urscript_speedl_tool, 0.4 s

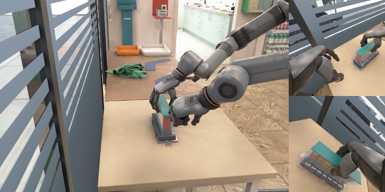R 81 450 896, -1 100 -1, -99 -1 -14, 34, tips 17 19 124, 26 70 125, 6 70 125, -15 70 121. L 127 379 666, 7 90 42, 99 -1 -16, 28, tips 17 -16 123, 26 -77 125, 6 -44 75, -13 -40 66. Base. Camera 552, 0 40 92, 100 -1 0

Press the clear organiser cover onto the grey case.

speedl(in_tool([0.000, 0.002, 0.013, 0.00, 0.00, 0.00]), a=5) # right
rq_move(204) # right
set_thumb([0.004, 0.020, -0.010]) # right
set_index([0.000, -0.007, -0.003]) # right
set_middle([0.000, -0.004, -0.005]) # right
set_ring([0.000, 0.000, 0.000]) # right
speedl(in_tool([0.000, 0.000, 0.000, 0.00, 0.00, 0.00]), a=5) # left
rq_move(181) # left
set_thumb([0.000, 0.000, 0.000]) # left
set_index([0.000, 0.000, 0.000]) # left
set_middle([0.000, 0.000, 0.000]) # left
set_ring([0.000, 0.000, 0.000]) # left
set_base([0.000, 0.000, 0.000])
